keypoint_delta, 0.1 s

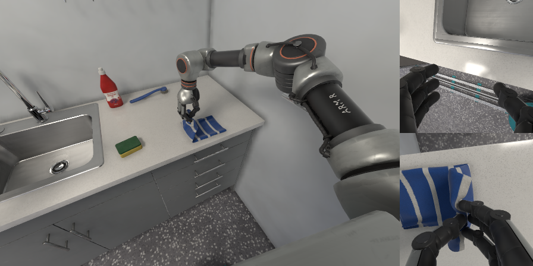R -52 449 554, -6 100 -3, -90 -7 -42, 1, tips 0 -9 145, 23 -2 145, 0 9 148, -23 -2 145. L -623 368 171, -45 89 -6, 77 42 48, 80, tips 0 50 145, 23 -48 146, 0 -48 147, -23 -48 146. Base. Camera 680, 0 71 71, 100 0 0

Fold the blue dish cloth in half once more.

R525495511490500495498500499t500505497i500499500m500493497r500500500 L500500500503503502496499498t500500500i500500500m500500500r500500500 B500500500
